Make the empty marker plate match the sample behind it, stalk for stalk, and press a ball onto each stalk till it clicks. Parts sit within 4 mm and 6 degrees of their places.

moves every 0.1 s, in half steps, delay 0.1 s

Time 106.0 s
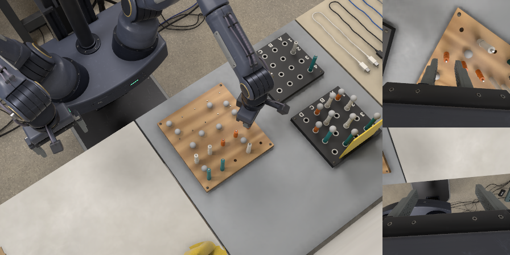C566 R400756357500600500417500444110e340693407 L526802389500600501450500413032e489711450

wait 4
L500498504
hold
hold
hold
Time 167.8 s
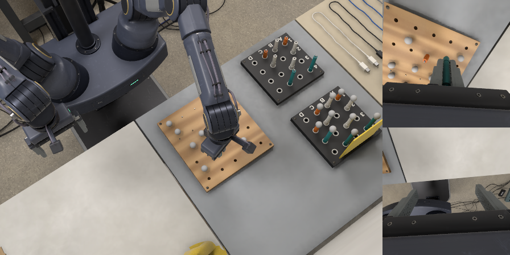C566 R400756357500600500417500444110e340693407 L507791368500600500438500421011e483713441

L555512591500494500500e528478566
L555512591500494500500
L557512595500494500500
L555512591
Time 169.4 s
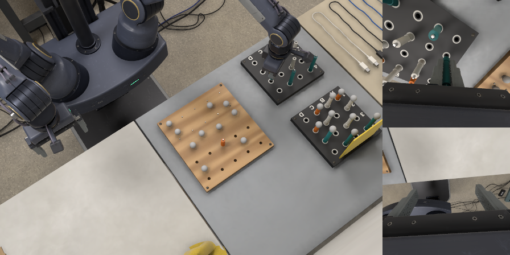C566 R400756357500600500417500444110e340693407 L548804431499600500449499414011e494707475

hold
hold
hold
L498498498
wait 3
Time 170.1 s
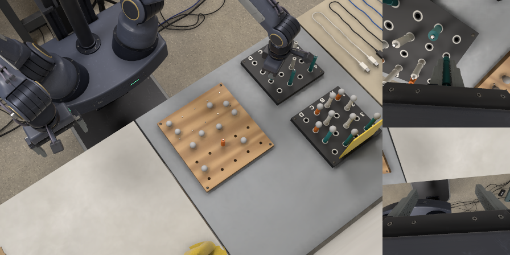C566 R400756357500600500417500444110e340693407 L547804431499600500449500414011e494707475

L496504500
L496508500
L498512502
L498512502
L498516500
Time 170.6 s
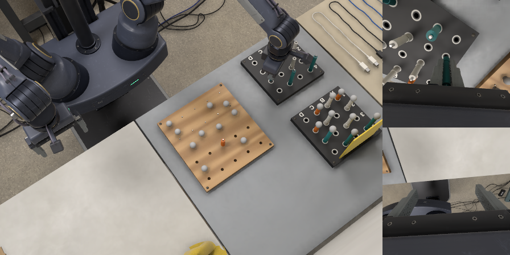C566 R400756357500600500417500444110e340693407 L547806431499600500449500414011e495708474

L498516500
L498510500
hold
hold
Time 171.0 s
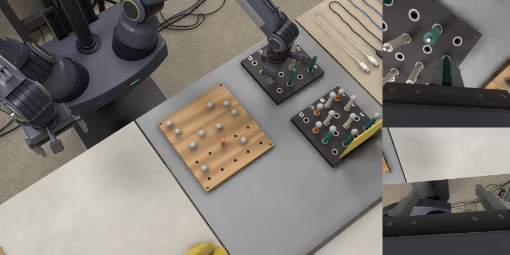C566 R400756357500600500417500444110e340693407 L547808431500600500449500414011e496708473

L498500500500500500521
hold
hold
hold
hold
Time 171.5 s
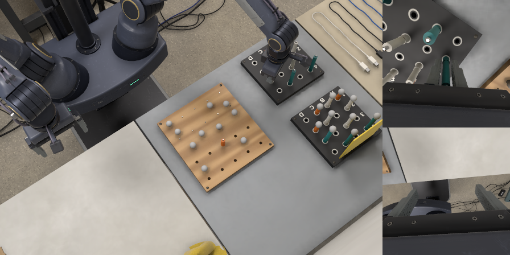C566 R400756357500600500417500444110e340693407 L547809431500600500449500414032e496708473

hold
L500486502
L500466502
L498436500
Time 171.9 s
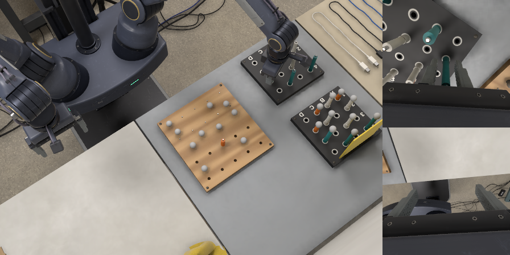C566 R400756357500600500417500444110e340693407 L547807431500600500449500414032e495707474

L496410500
L491400491
L477412474
L461446449
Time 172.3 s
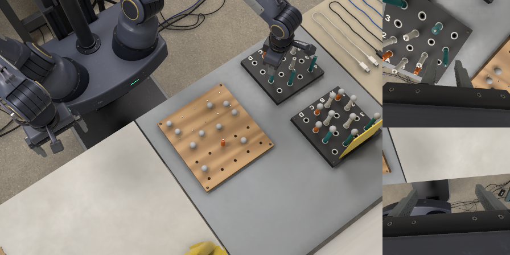C566 R400756357500600500417500444110e340693407 L546789429500600500449500414032e489703477

L445488427
L436516414
L433524412
L432528412
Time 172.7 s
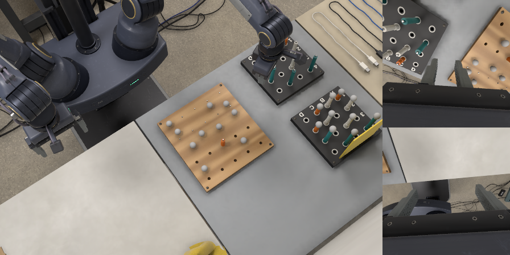C566 R400756357500600500417500444110e340693407 L532787411499600500449500414032e488703470

L434526414
L434526414
L431526410
L433528412
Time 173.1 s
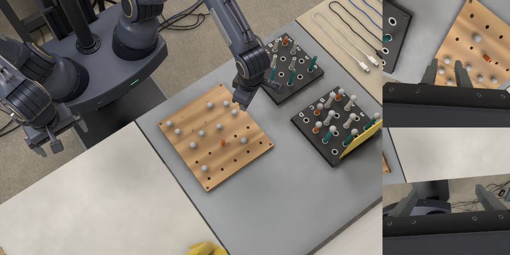C566 R400756357500600500417500444110e340693407 L519793394499600501449500414032e487706457

L436530416e496526438
L445532429
L461530451
L479522474
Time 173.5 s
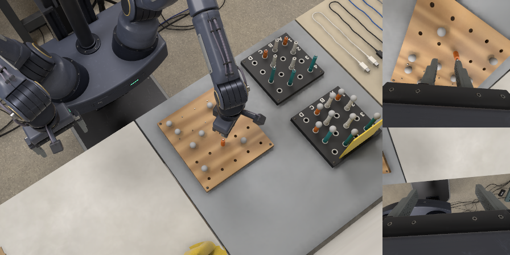C566 R400756357500600500417500444110e340693407 L507800377500600501449500414032e485711446

L491510491
hold
hold
hold
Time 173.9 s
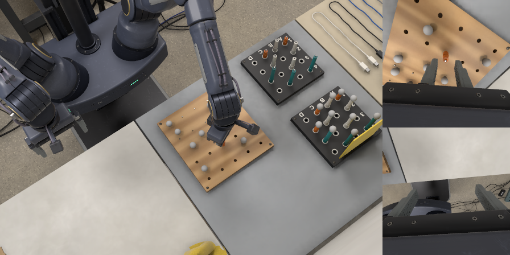C566 R400756357500600500417500444110e340693407 L505802375499600500449500414032e485712444

hold
L500498502
L502498504
hold
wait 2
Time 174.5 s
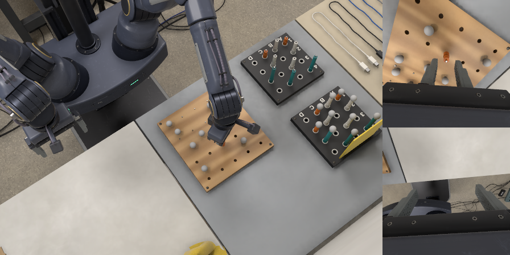C566 R400756357500600500417500444110e340693407 L505802375499600500449500414032e485712444

L498518502
L498534502
L500534502
L500522502
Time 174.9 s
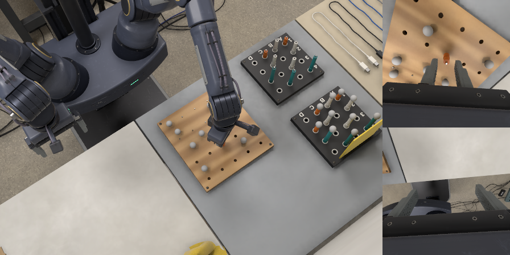C566 R400756357500600500417500444110e340693407 L505807376499600500449500414032e486713443

L500510502
hold
hold
L498498502500500500468
hold
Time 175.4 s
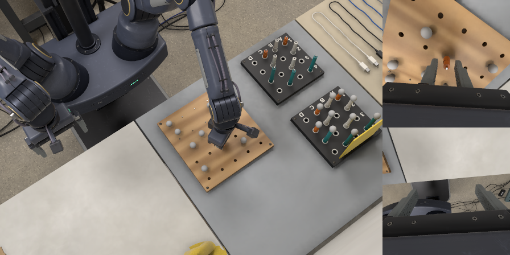C566 R400756357500600500417500444110e340693407 L505809376499600500449500414032e486714442

hold
hold
hold
hold
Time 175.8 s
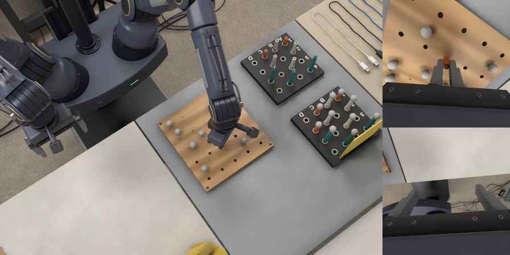C566 R400756357500600500417500444110e340693407 L505809376499600500449500414011e486714442

L500496500
L500480500
L500460504
L503434510
L510422521
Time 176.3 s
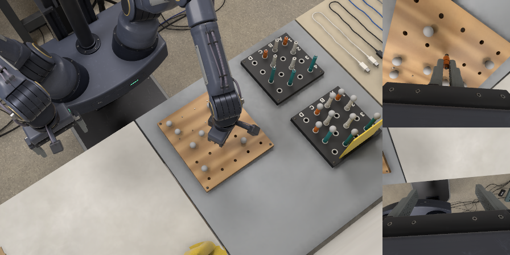C566 R400756357500600500417500444110e340693407 L506801376500600500449500414011e485711445

L525446550
L542478580
L549500594500500500500
L549508596
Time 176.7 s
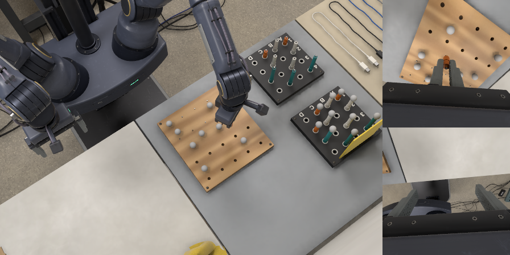C566 R400756357500600500417500444110e340693407 L514794391500600500449500414011e486705458

L549510594
L549510594
L549512596
L549512596
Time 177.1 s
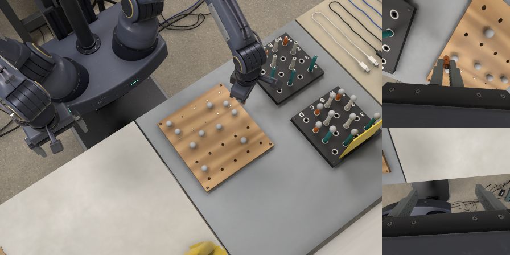C566 R400756357500600500417500444110e340693407 L525797411500600500449500414011e487702470

L547510592
L547510592
L547514592
L544518588
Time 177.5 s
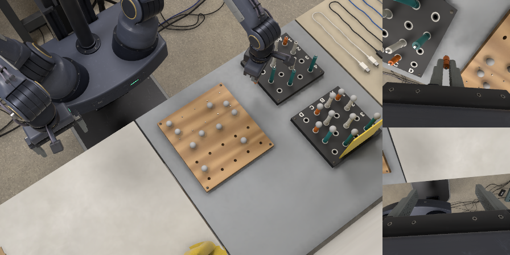C566 R400756357500600500417500444110e340693407 L535800430499600500449500414011e488702478

L534520565
L520520540
L508512519
hold
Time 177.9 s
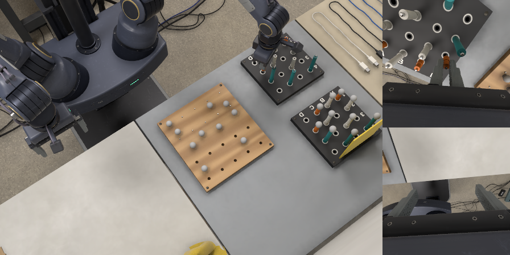C566 R400756357500600500417500444110e340693406 L541804440500600500449500414011e489702481

hold
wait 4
L498500500
hold
L498498500
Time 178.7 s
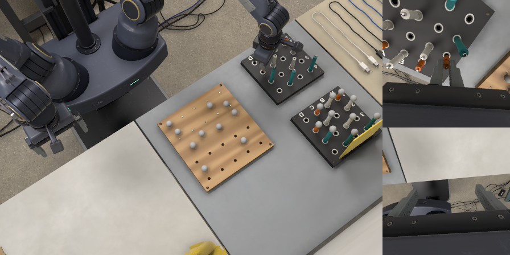C566 R400756357500600500417500444110e340693407 L541804440500600500449500414011e489702481

hold
L498498500
L498502500
L496506500
L496510502
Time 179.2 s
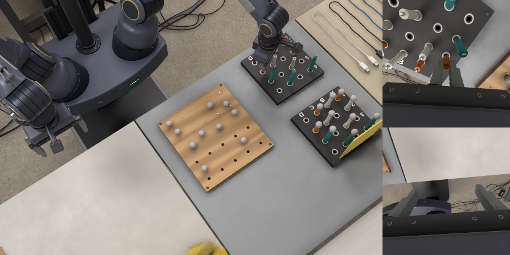C566 R400756357500600500417500444110e340693407 L541805440500600500449500414011e489703480

L498512502
L498514502
L498516500
L498512500
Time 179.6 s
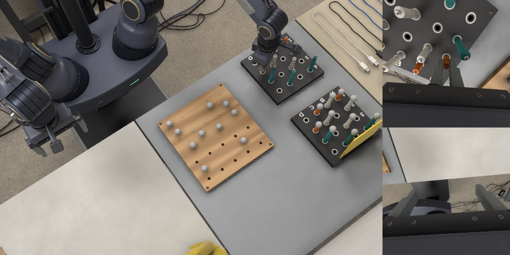C566 R400756357500600500417500444110e340693407 L541808440500600500449500414011e490703480

L498506500
hold
hold
L498500500500500500521
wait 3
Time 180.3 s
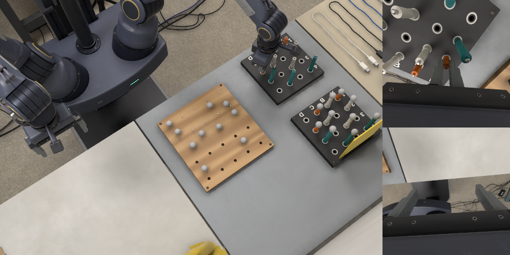C566 R400756357500600500417500444110e340693406 L541808440500600500449500414011e491704479

hold
hold
hold
hold
L498488502
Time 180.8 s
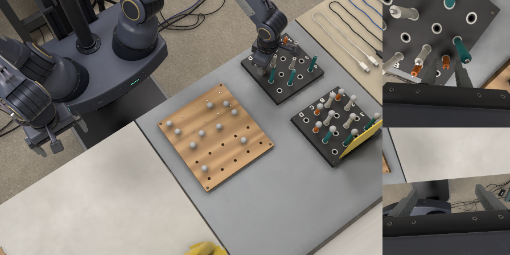C566 R400756357500600500417500444110e340693407 L541809440500600500449500414032e491704479

L498472502
L489454491
L474442476
L454454458
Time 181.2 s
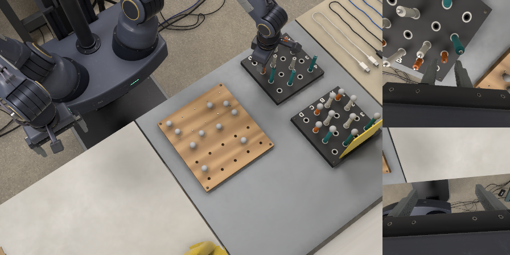C566 R400756357500600500417500444110e340693407 L538800438500600500449500414032e487701481

L436484440
L427508428
L425518427
L423520429
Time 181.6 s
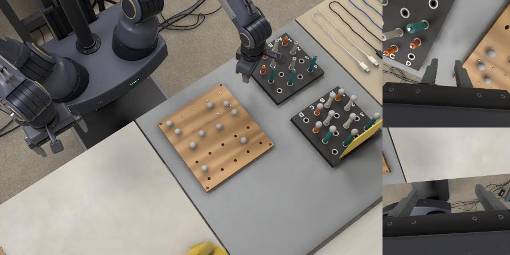C566 R400756357500600500417500444110e340693406 L521800421500600500449500414032e484700477

L425522429
L436524442e507510465
L456526460
L476520480
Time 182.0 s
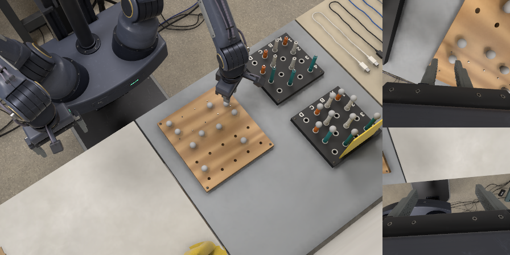C566 R400756357500600500417500444110e340694407 L510805411500600500450500414032e485701470

hold
hold
L500498502
hold
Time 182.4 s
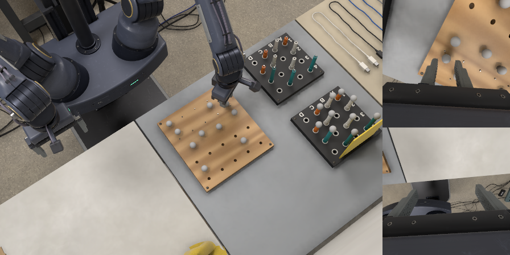C566 R400756357500600500417500444110e340694407 L509807410500600500449500414032e485702469

hold
hold
L500500502
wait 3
L500514502
L500530502
L498530502
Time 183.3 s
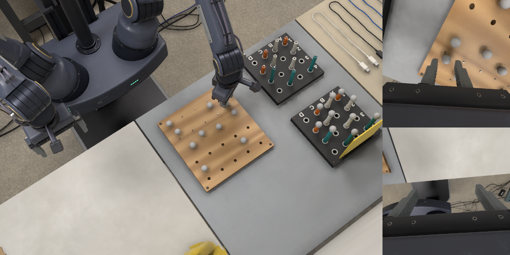C566 R400756357500600500417500444110e340694407 L509810410500600500449500414032e486703467

L498520502
L498510502
hold
hold
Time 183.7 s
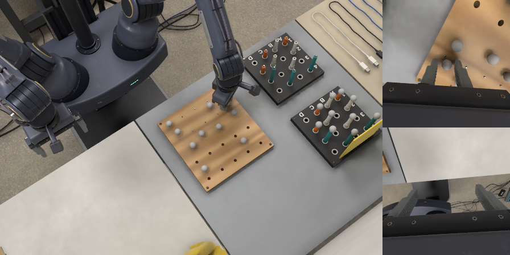C566 R400756357500600500417500444110e340694407 L509813410500600500449500414032e487704466

L500498500500500500468
hold
hold
hold
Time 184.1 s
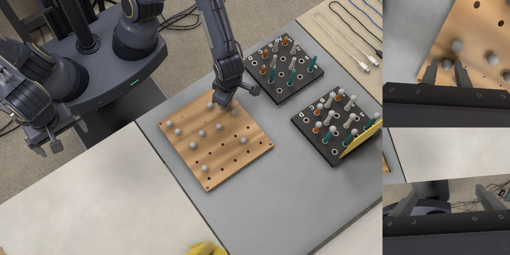C566 R400756357500600500417500444110e340694407 L509813410500600500449500414019e487704466

hold
hold
L498496502
L498480502
L503460508
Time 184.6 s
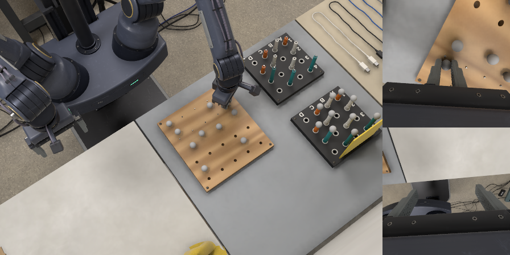C566 R400756357500600500417500444110e340694407 L509810410500600500449500414018e487703467

L523444528
L545438550
L561448569
L568464578
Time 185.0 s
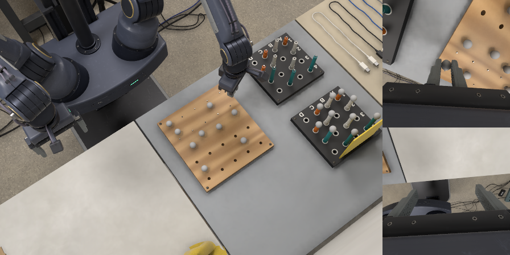C566 R400756357500600500417500444110e340694407 L518800419500600500449500414018e484700477

L570476582
L572480584
L570480584
L570480582
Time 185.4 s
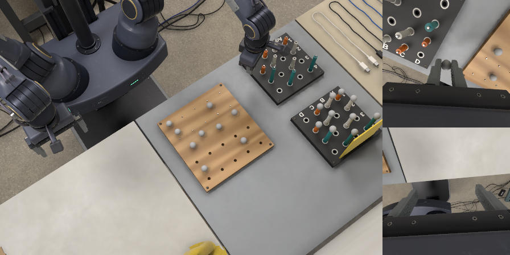C566 R400756357500600500417500444110e340694407 L533795437499600500449500414018e483699484

L572480582
L570482582
L572484584
L570490584
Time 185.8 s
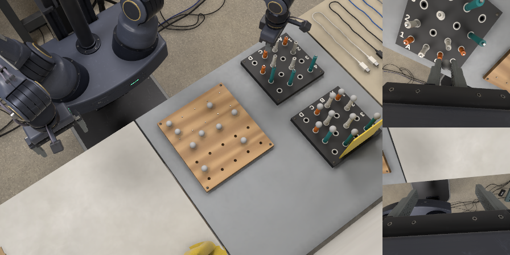C566 R400756357500600500417500444110e340694406 L552791456499600500449500414018e486701487

L568508578
L556528567
L536540543
L514540517
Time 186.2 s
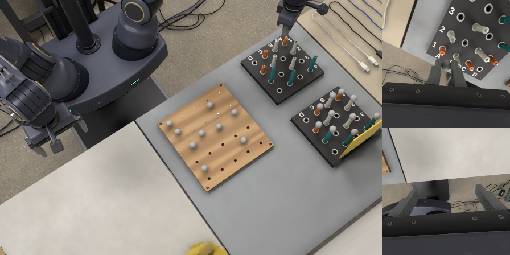C566 R400756357500600500417500444110e340694406 L562796468499600500449499414018e493705487

L500524502
L496508500
hold
hold
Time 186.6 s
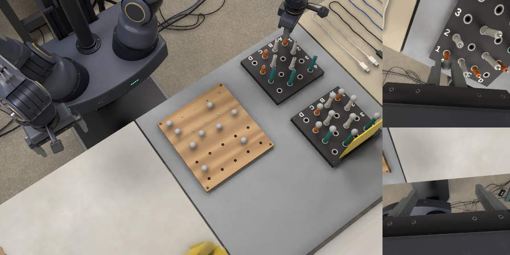C566 R400756357500600500417500444110e340694406 L562800468500600500449500414018e494706486

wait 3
L498496498
hold
L498498500
hold
hold
L498506500
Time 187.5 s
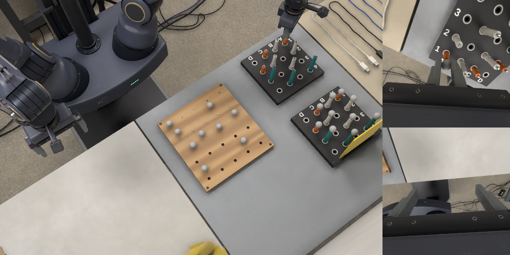C566 R400756357500600500417500444110e340694407 L562800468500600500449500414018e494706486

L498512500
L498516500
L498516502
L498514502
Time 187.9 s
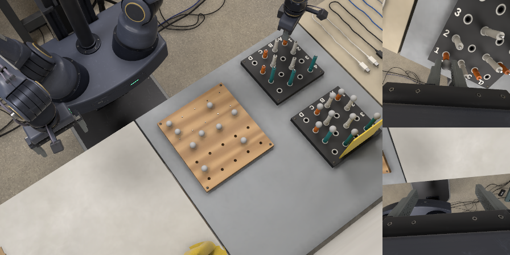C566 R400756357500600500417500444110e340694407 L562803468500600500449500414018e495707486

hold
L498498500
L498490500
hold
hold
